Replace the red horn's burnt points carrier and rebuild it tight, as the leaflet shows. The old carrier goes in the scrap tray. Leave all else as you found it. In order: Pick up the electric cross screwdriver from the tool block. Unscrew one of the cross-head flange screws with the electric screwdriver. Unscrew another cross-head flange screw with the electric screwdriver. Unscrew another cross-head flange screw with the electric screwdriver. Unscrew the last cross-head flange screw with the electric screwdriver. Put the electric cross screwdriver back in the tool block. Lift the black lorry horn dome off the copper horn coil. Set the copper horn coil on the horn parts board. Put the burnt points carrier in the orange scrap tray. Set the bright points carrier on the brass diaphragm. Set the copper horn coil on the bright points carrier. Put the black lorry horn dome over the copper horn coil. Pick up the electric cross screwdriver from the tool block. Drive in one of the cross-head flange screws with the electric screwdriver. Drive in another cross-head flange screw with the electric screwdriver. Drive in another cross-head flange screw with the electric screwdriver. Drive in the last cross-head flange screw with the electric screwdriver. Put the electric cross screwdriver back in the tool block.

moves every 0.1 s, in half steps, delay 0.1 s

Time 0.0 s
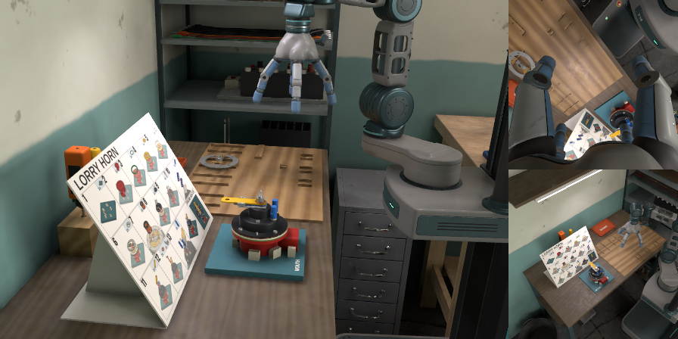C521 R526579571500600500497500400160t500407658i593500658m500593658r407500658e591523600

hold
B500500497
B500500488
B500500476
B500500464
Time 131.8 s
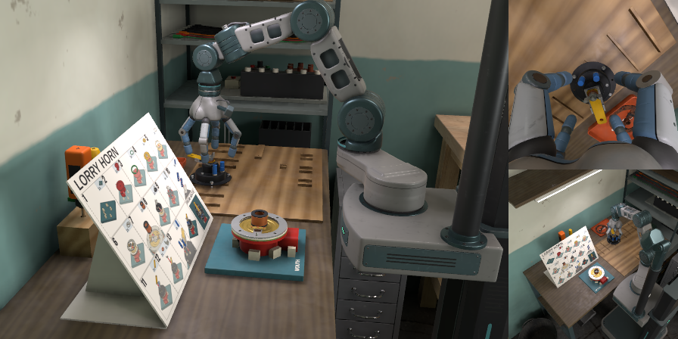C521 R471625598500600500401500514102t500440657i560500657m500560657r440500658e536533580

hold
hold
R500518500
R500538500
R500556500
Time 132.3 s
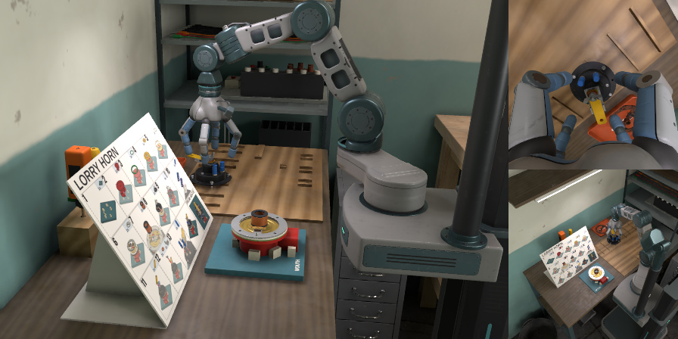C521 R471626598500600500401500514102t500440657i560500657m500560657r440500658e536533580

R500562500e482522511
R500554500
R500536500
R499518499
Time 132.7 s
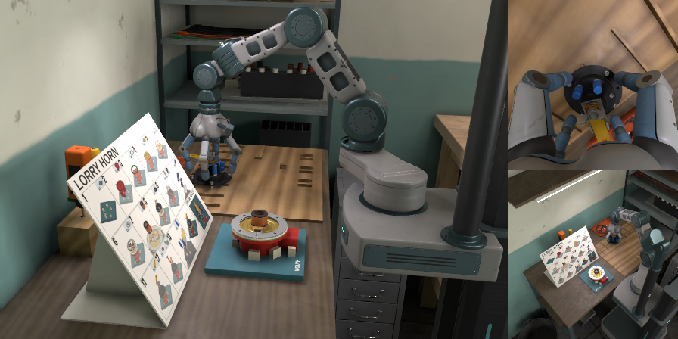C521 R471639598500600500401500514102t500440657i560500657m500560657r440500658e531538582

hold
hold
Rt500505500i495500500m500495500r505500500
hold
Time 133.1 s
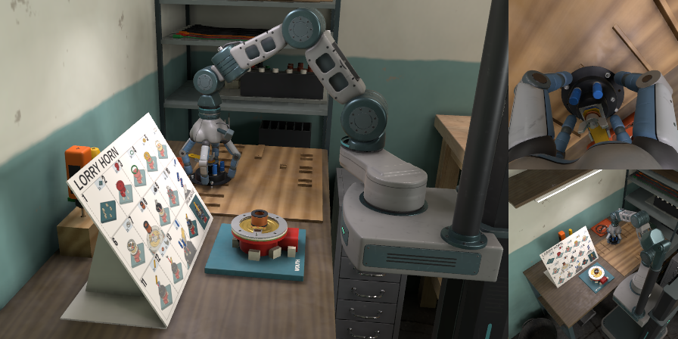C521 R471640598500600500401500514100t500440657i560500657m500560657r440500658e531538582

Rt500505500i495500500m500495500
Rt500505500i495500500m500495500r505500500
Rt500505500i495500500m500495500r505500500
Rt500505500i495500500m500495500r505500500
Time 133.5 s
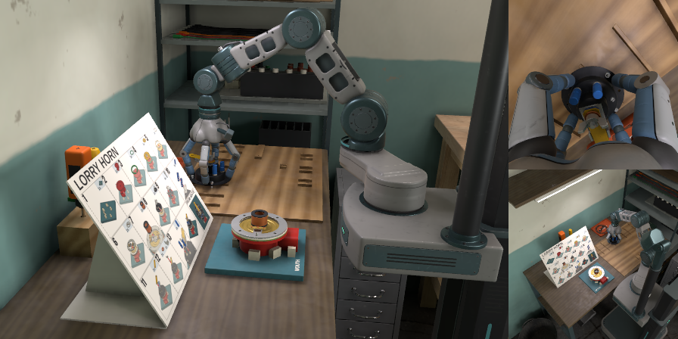C521 R471640598500600500401500514087t500447657i554500657m500554658r446500658e531538582

Rt500505500i495500500m500495500r505500500
Rt500499500i495500500m500495500r505500500
R500500500t500499500i495500500m500495500r501500500
Rt500507499i491500499m500491498r510500498
Rt500521495i471500492m500471491r530500491
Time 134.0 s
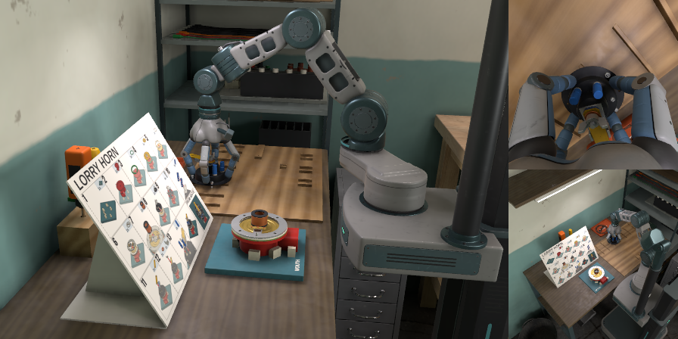C521 R471640598500600500401500514082t500449657i550500657m500550658r449500658e531538582

Rt500533489i454500480m500453480r548500480
Rt500535487i449500476m500449476r552500476
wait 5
R501498501
hold
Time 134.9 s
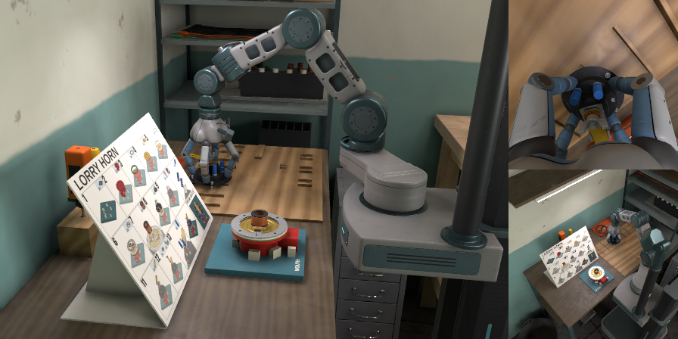C521 R471640598500600500401500514077t500451657i548500657m500548657r451500657e531538582

hold
R500498500
hold
hold
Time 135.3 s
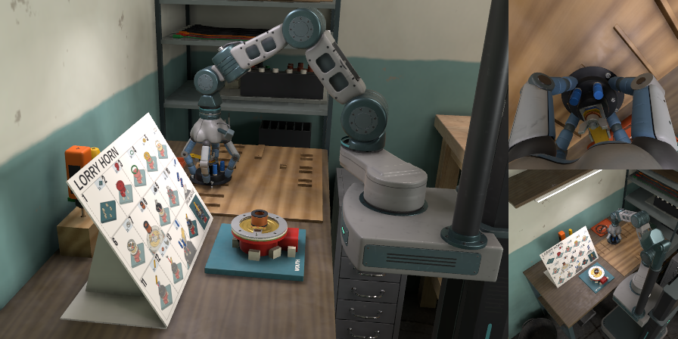C521 R471640598500600500401500514077t500451657i548500657m500548657r451500657e531538582

hold
hold
hold
hold
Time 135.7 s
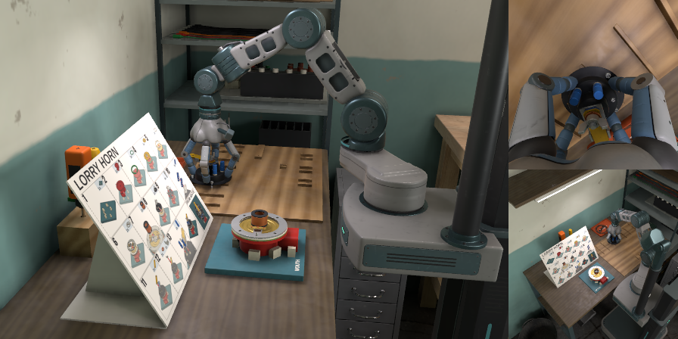C521 R471640598500600500401500514077t500451657i548500657m500548657r451500657e531538582

hold
hold
Ri450501476r551501476
Ri450501476r551501476
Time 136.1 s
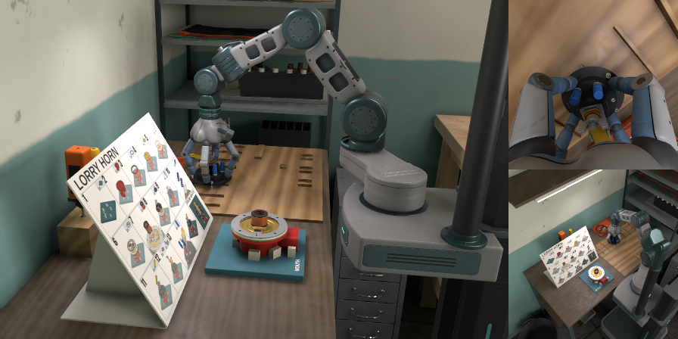C521 R471640598500600500401500514077t500451657i548500657m500548657r451500657e531538582

Ri450501476r551501476
Ri450501476r551501476
Ri450501476r551501476
Ri450502476r551502476
Ri450502476r551502476
Ri450502476r551502476
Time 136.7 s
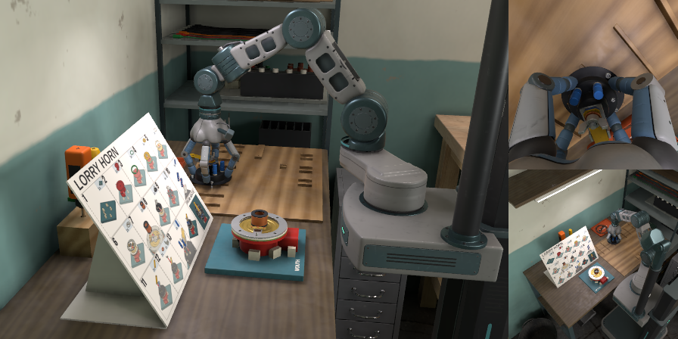C521 R471640598500600500401500514077t500451657i548500657m500548657r451500657e531538582

R500494500500498500500i450502476r551502476
R500484500i450502476r551502476
R500470500i450502476r551502476
R500448500i450502476r551502476
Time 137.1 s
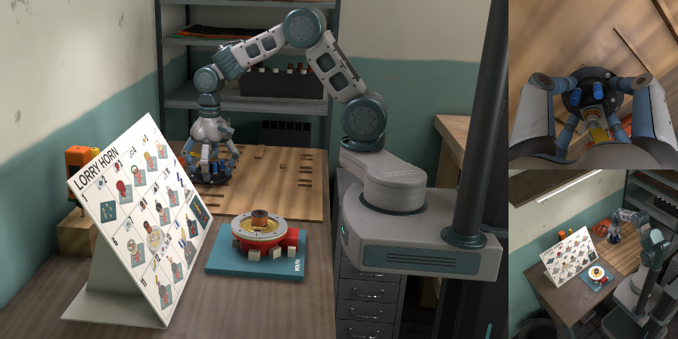C521 R471637598500600500401500513077t500451657i548500657m500548657r451500657e532537582

R500428497i450502476r551502476
R502412494i450502476r551502476
R505406488500498500500i450502476r551502476
R508420473500496500500i450502476r551502476
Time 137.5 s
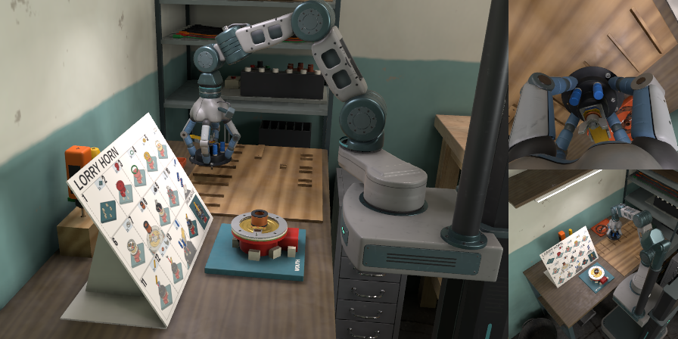C521 R472620597499600500401499513077t500451657i548500657m500548657r451500657e538532579

R517442451500492497500i450502476r551502476
R527468425500488497500i450502476r551502476
R533486406500486500500i450502476r551502476
R539496396500484500500i450502476r551503476
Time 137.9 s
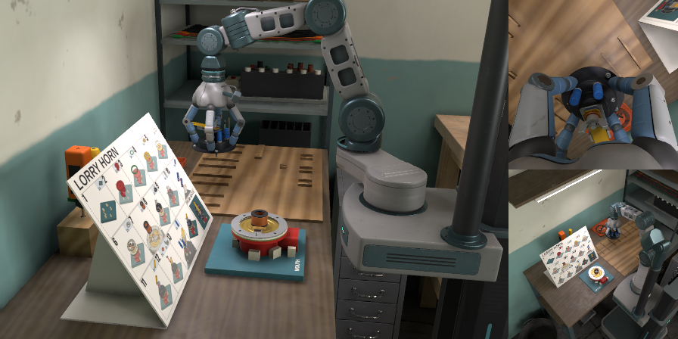C521 R477613583500600500400500505077t500451657i548500657m500548657r451500657e546527573

R539498393500482500500i450503476r551503476
R538498392499482499500i450503476r551503476
R538498392499482499500i450503476r551503476
R539498390499482499500i450503476r551503476
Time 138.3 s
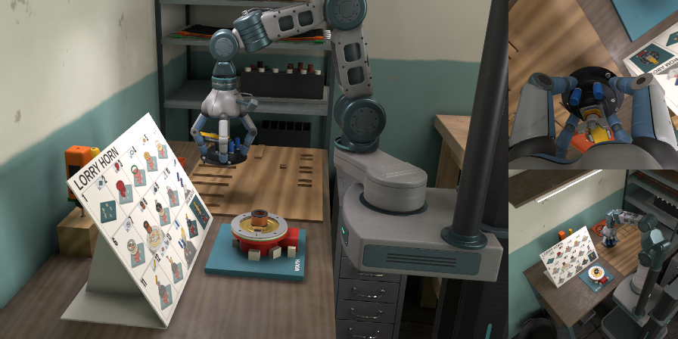C521 R485613560500600500400500492077t500451657i548500657m500548657r451500657e553525567

R539498390499482499500i450503476r551503476
R538498392499484499500i450503476r551503476
R538498392499484499500i450503476r551503476
R538498392499482499500i450503476r551503476
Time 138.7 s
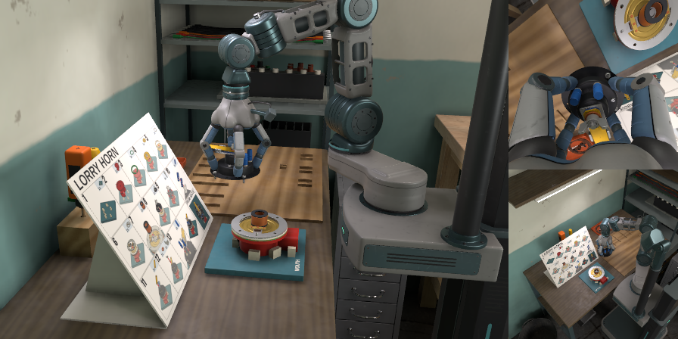C521 R493613537500600500402500480077t500451657i548500657m500548657r451500657e556524564

R539498393500482500500i450503475r551503476
R539498393500482500500i450503475m501449475r551503476
R538498392499482499500i450503475r551503476
R534498405499484499500i450503475r551503476
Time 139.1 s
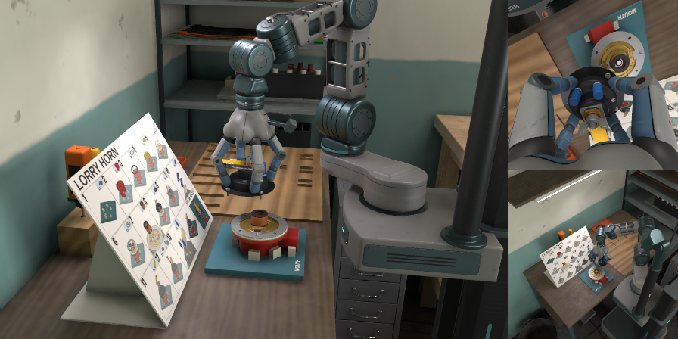C521 R501613515500600501405500468077t500451657i548500657m500548657r451500657e552523559

R529500419499488499500t500533488i450503475m501449475r551503476
R520510445497492500500i450503475m501449475r551503476
R511524467497494500500i450503475m501449475r551503476
R506534487i450503475m501449475r551503476
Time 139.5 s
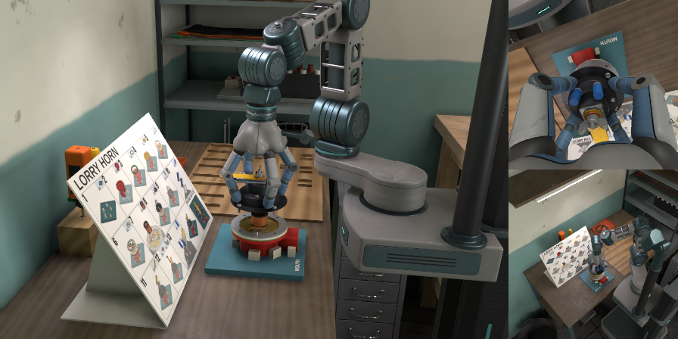C521 R505615502500600500408500462077t500451657i548500657m500548657r451500657e549523554

R501534496i450503475m501449475r551503476e494510486
R500522500500500500500i450503475m501449475r551503476
Ri450503475m501449475r551503476
Ri450503475m501449475r551503476
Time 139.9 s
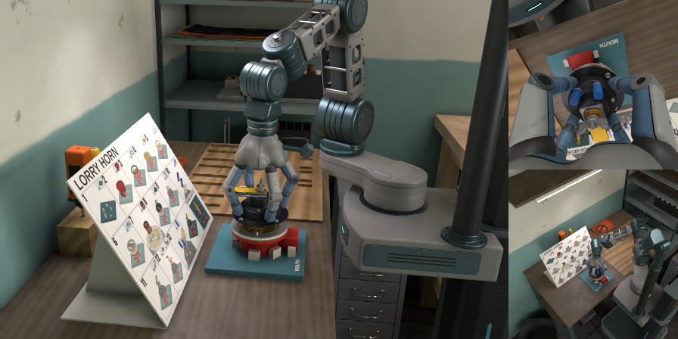C521 R506621501500600500408500461077t500451657i548500657m500548657r451500657e547525551

R499498501i450503475m501449475r551503476
R500498503i450503475m501449475r551503476
R499500501i450503475m501449475r551504476
R499504501i450504476m501449475r551504476
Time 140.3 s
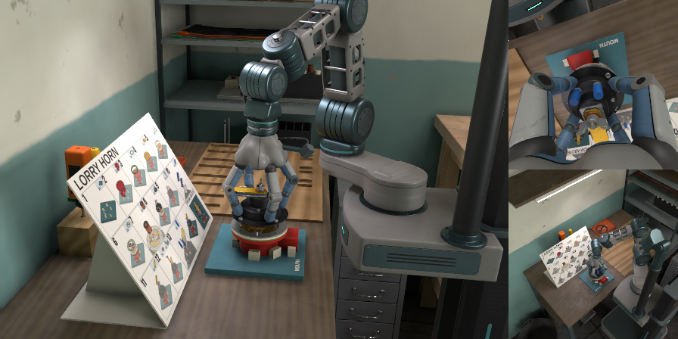C521 R506621501500600500408500461077t500451657i548500657m500548657r451500657e548525551

R500508503i450504476m501449475r551504476
R500508503t500533489i450504476m501449475r551504476
R500504500i450504475m501449475r551504476
Ri450504475r551504476
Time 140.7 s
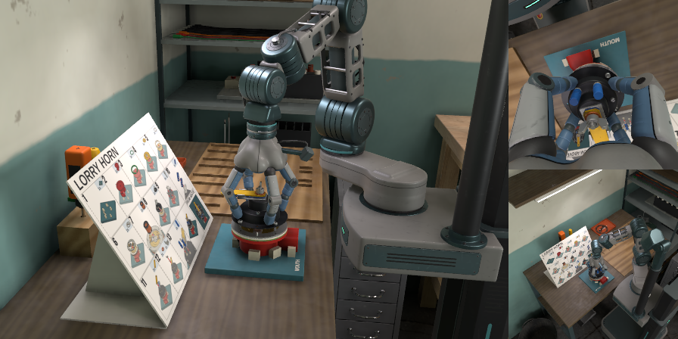C521 R505623502500600500408500461077t500451657i548500657m500548657r451500657e547525551

Ri450504475r551504476
Ri450504475r551504476
Ri450504475r551504476
R500500500i450504475r551504476
R500502500i450504475r551504476
R501506499i450504475r551504476
R501506499i450504475r551504476
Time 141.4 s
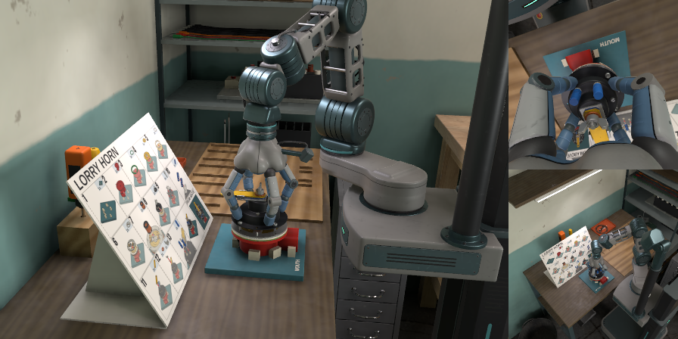C521 R505623501500600500408500461077t500451657i548500657m500548657r451500657e547525550

R501504499i450504475r551504476
R501506499i450504475m501448474r551504476
R500508500i450504475m501448474r551504476
R500508500i450504475m501448474r551504476
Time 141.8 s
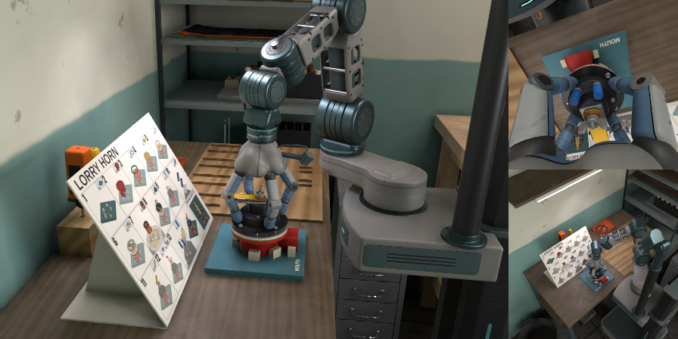C521 R506625501500600500408500461077t500451657i548500657m500548657r451500657e546525550

R500508500i450504475m501448474r551504476
Ri450504475m501448474r551504476
Ri450504475m501448474r551504476
Rt500532489i450504475m501448474r551504476
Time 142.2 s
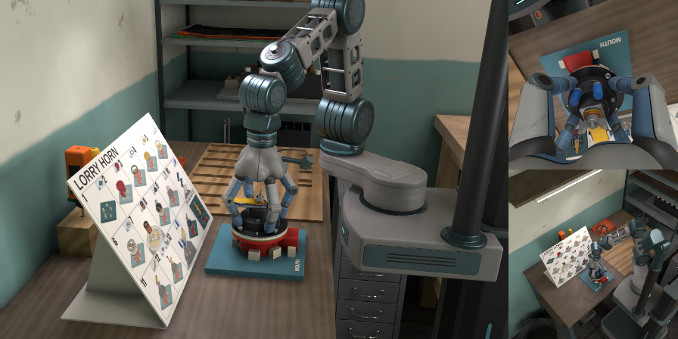C521 R506627501500600500408500461077t500451657i548500657m500548657r451500657e546526549

Ri450504475m501448474r551504476
R500500500i450504475m501448474r551504476
Rt500519496i470503490m500469490r530503491
Rt500502500i497500500m500497500r503500500
R500500500t500498500i502500500m500502500r498500500
Rt500496500i504500500m500504500r496500500
Rt500491500i509500500m500509500r492500500
Rt500488500i513500500m500513500r489500500
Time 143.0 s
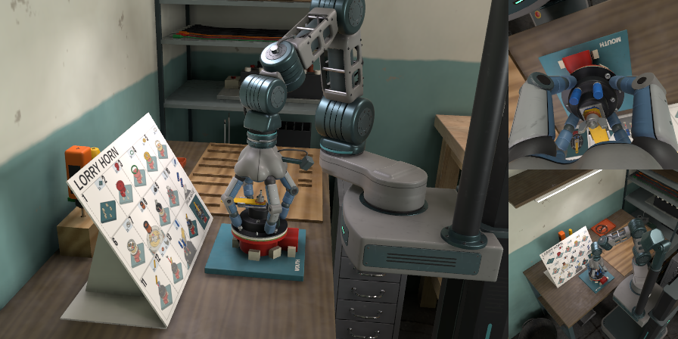C521 R506627501500600500408500461085t500448657i551500657m500551657r448500657e546526549

Rt500492500i509500500m500509500r492500500
Rt500497500
Rr499500500
hold
hold
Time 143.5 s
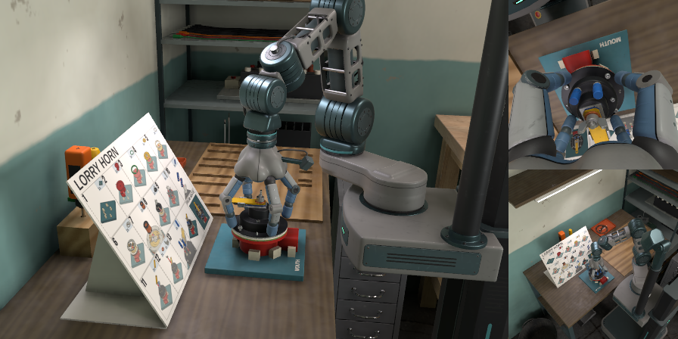C521 R506627501500600500408500461104t500439657i561500657m500561657r439500658e546526549

hold
R501476501499500501500
R500448500
R499418501497502503500
R493402502498504506500t500502500i498500500m500498500r502500500
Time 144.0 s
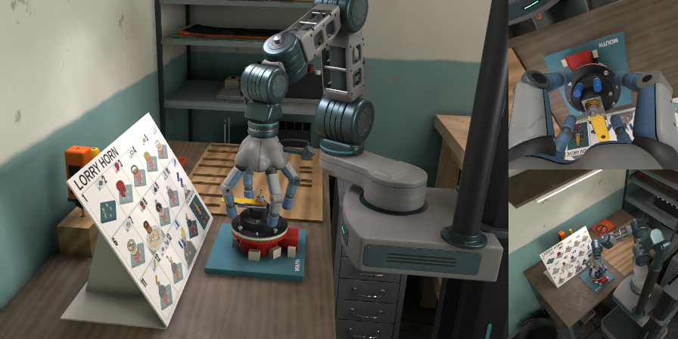C521 R505617501499600499408498462104t500439657i561500657m500561657r439500658e549524553

R479406505494510510500t500501500i499500500m500499500r501500500
R464420508491518513500
R448432510490526515500t500506500i492500500m500492500r508500500
R441438512487530518500t500501500i499500500m500499500r501500500
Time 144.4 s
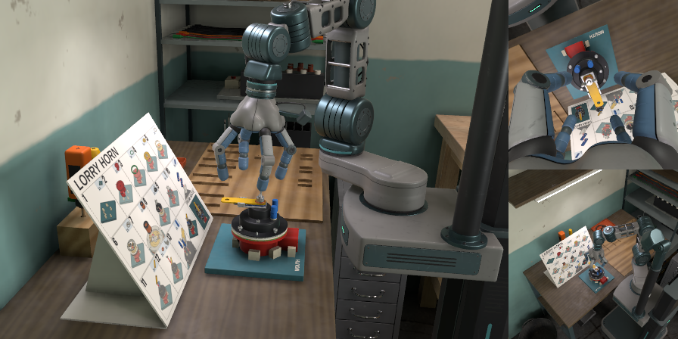C521 R498599503489599493404488473100t500441657i559500657m500559657r441500658e554523559

R438438512484532518500t500509500i488500499m500488499r512500499
R437438514484532518500t500501500i498500500m500498500r502500500
R430438513484532515500i501500500m500501500r499500500
R423440512485534514500t500499500i502500500m500502500r498500500
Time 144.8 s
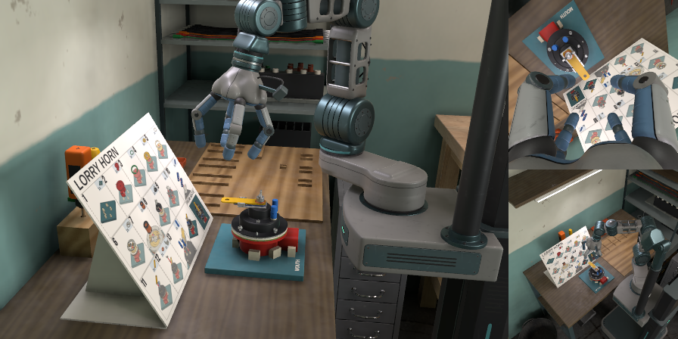C521 R484586505475596486403475498089t500445657i553500657m500554657r447500657e555523561

R413442511487534512500i501500500m500501500
R404446508486534509500
R397450510488534508500t500507500i489500499m500489499r511500499
R393454509490534505500t500504500i496500500m500496500r504500500
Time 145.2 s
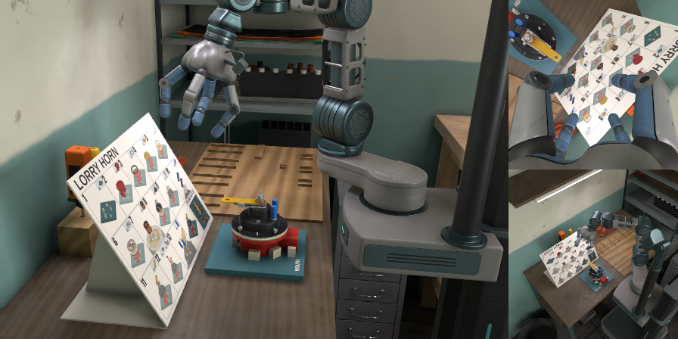C521 R464574507465592484408470525088t500446657i553500657m500553657r447500657e547524555

R391456508492532503500t500511499i484500498m500484498r516500498
R390460506492532503500t500502500i500500501m500500501r500500501
R390470503492534503500t500506499i492500499m500491499r508500499
R391486502493536502500t500499501i502500501m500502501r498500501
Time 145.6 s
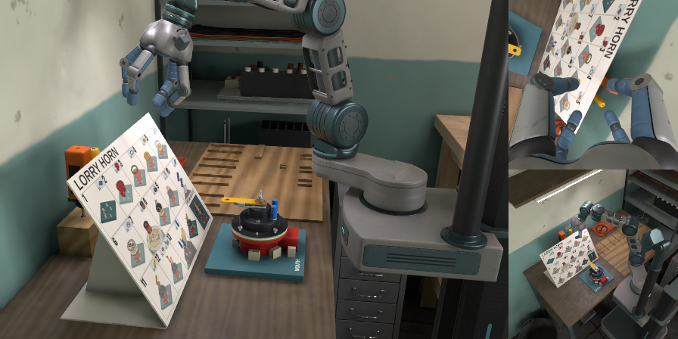C521 R444566509462591487416471545072t500453657i545500657m500545657r456500657e534526548

R394514496494536498500t500500501m500502500r498500500
R402538493496536496500i501500501m500501501r499500501
R412560491497536495500t500504499i494500499m500494499r506500499
R424572489498534493500t500503500i499500500m500498500r502500500
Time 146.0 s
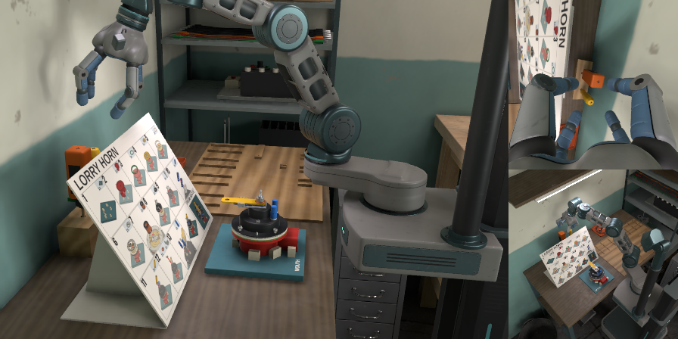C521 R423570509462592492429476567073t500453658i545500657m500545657r455500657e514533534

R443566489500526494500t500509498i488500497m500489497r511500497
R463548491501518496500t500500501i502500501m500502501r498500501
R483524495501510499500r497500501
R494508498501504501500t500497501
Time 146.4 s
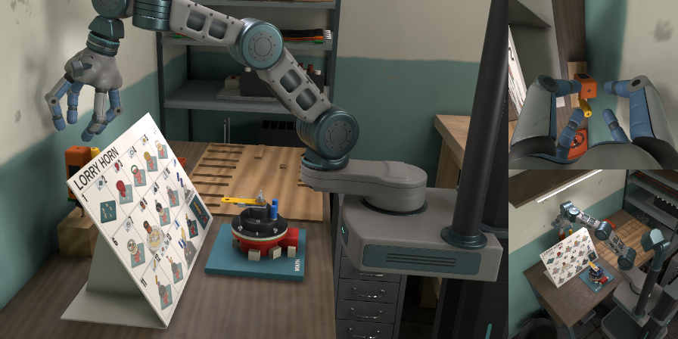C521 R412582507466594498441480578064t500458658i541500657m500541657r459500657e500541522

Rt500499500
Ri501500500m500501500
hold
hold
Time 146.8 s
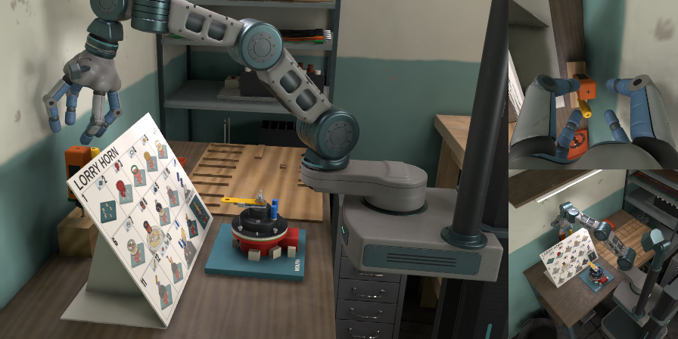C521 R412582507465594499442479579068t500457658i543500658m500543658r457500658e501541522

R497520500
R496542499500502500500e496524523
R496562502
R497568500
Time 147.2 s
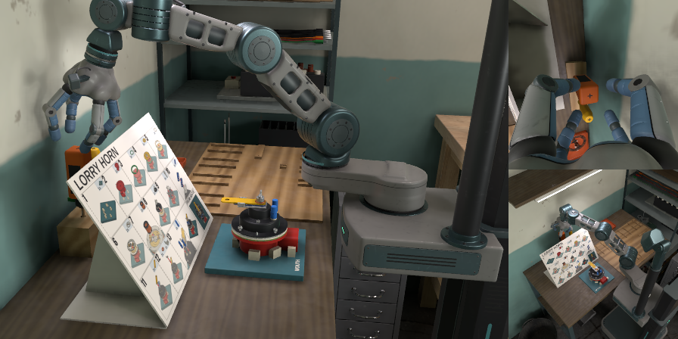C521 R411590507465594499443479579068t500457658i543500658m500543658r457500658e500545526

R500558500497500500500
R501542499
R501522499
hold
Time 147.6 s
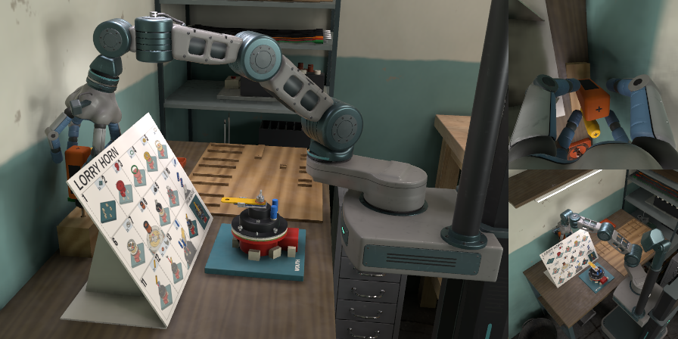C521 R411599507465594499443480580068t500457658i543500658m500543658r457500658e501548530

R500500500500500500500
hold
hold
Rt500505500i495500500m500495500r505500500
hold
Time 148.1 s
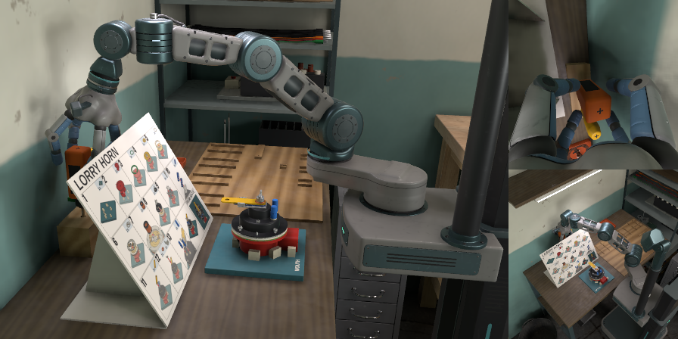C521 R411599507465594499443480580066t500457658i543500658m500543658r457500658e501548530

Rt500505500i495500500m500495500r505500500
Rt500505500i495500500m500495500r505500500
Rt500505500i495500500m500495500r505500500
Rt500505500i495500500m500495500r505500500
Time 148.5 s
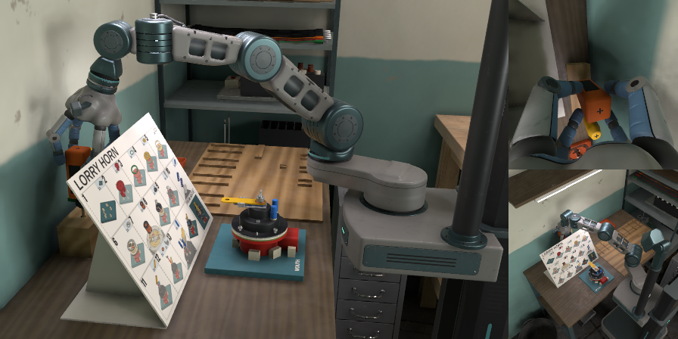C521 R411599507465594499443480580055t500463658i538500658m500538658r462500658e501548530

Rt500506498i491500497m500491497r509500497
Rt500518492i472500487m500471487r528500487
Rt500529485i456500475m500456475r544500475
Rt500532483i452500470m500452470r548500470
Rr547500471
hold
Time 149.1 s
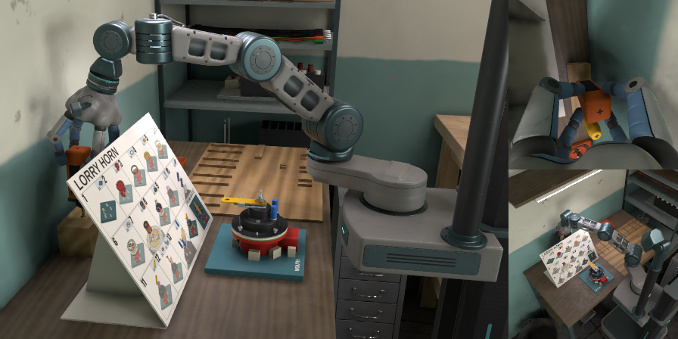C521 R411599507465594499443480579049t500467656i535500657m500535657r465500657e501548530

Rt500530484i454500471
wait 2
R500480500
R500462500
R501446499
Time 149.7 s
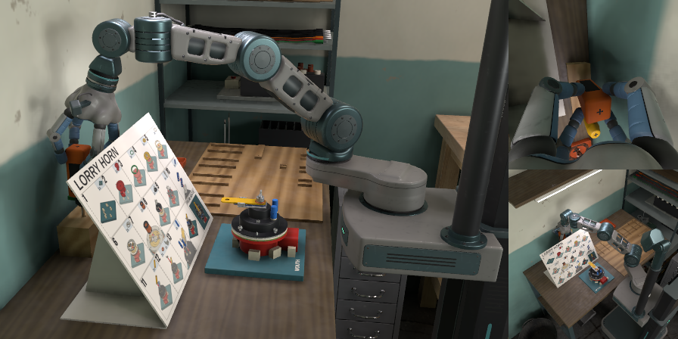C521 R411597507466594499443480580049t500467656i535500657m500535657r465500657e501548530

R500444500
R500442500
R501442499
R503444500
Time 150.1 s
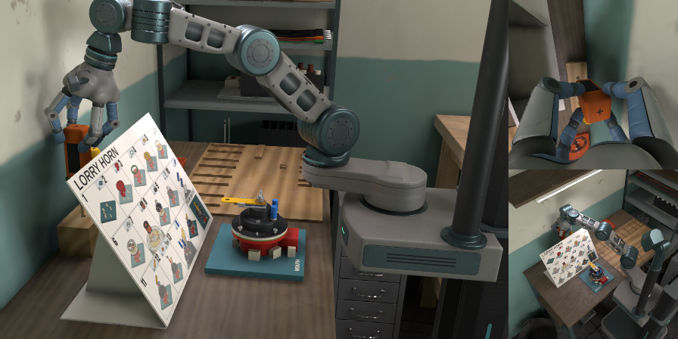C521 R411586507465594498443480579049t500467656i535500657m500535657r465500657e500544525

R507450504500500500500
R519466514500500497500
R531482528501502493500
R538496545501502490500
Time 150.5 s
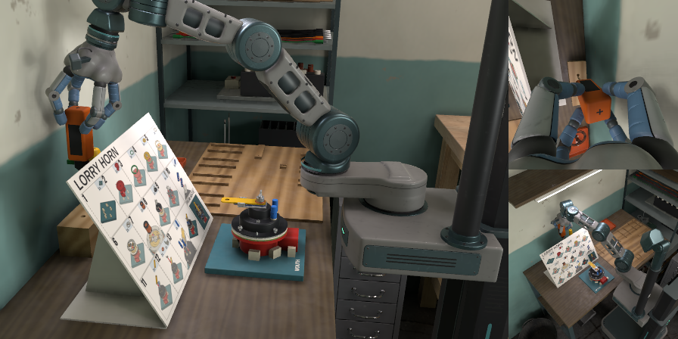C521 R415578510468595498442482580049t500467656i534500657m500535657r465500657e501539520

R540506552501500490500
R533514562501500493500
R524516567500500494500
R516514554498500496500
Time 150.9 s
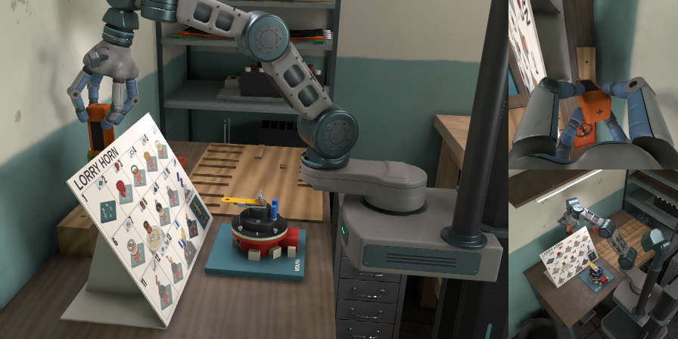C521 R421580520472596499442484580049t500467656i534500657m500535657r465500657e505537528

R509512541498500496500
R506506524
hold
R501498501
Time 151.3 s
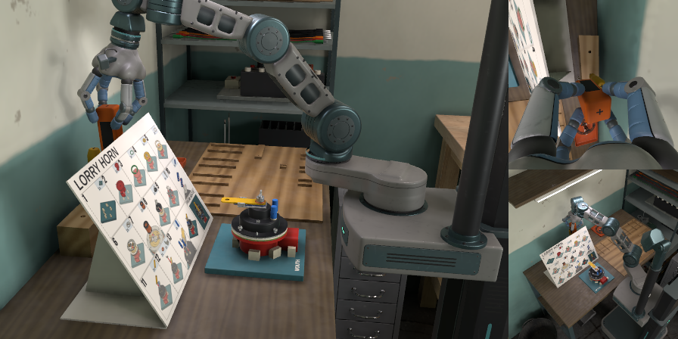C521 R423582528474597498441486580049t500467656i534500657m500535657r465500657e505540537

hold
hold
R497498500
R492498500
